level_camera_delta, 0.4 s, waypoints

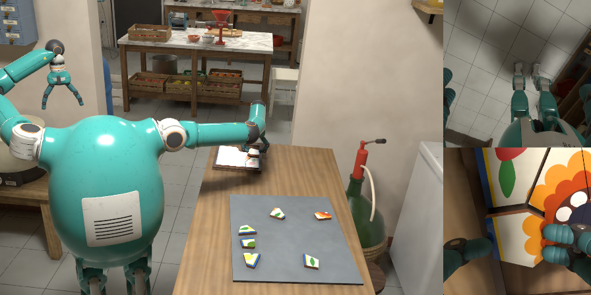R 199 955 1806, 0 100 0, -99 0 16, 46, tips 0 -32 130, 12 31 131, -12 31 131. L -642 679 1655, 0 100 0, 95 0 32, 126, tips 0 75 145, 12 -74 147, -12 -74 147. Base. Camera 993, 2 46 89, 100 -4 0

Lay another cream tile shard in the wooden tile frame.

R501501498500500500485t500508497i500493498m500493498 L500500500 B500500500
